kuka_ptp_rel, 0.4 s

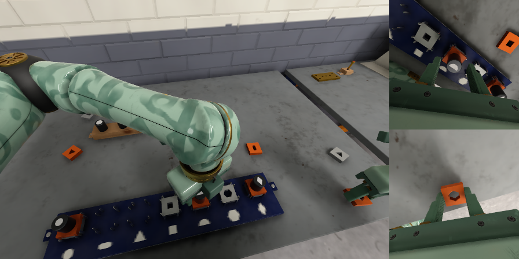R joints 110 101 -109 135 -130 102 -1, 310 -415 35, 1 0 -100, 7 -100 1, 39. L joints 102 9 -91 124 125 -107 5, 304 -11 79, 0 0 -100, 60 -80 0, 52. Torso joints 270. Base. Head 0 49. Camera 172 -1 442, 66 0 -75, 0 -100 0

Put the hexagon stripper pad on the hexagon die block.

R: PTP_REL {A1 4.02, A2 -8.67, A3 5.75, A4 4.16, A5 4.44, A6 7.89, A7 21.68}
R: GRIP(30.5)
L: PTP_REL {A1 3.67, A2 9.81, A3 2.98, A4 1.54, A5 6.33, A6 -2.37, A7 -2.38}
SET_torso({t1 -1.4})
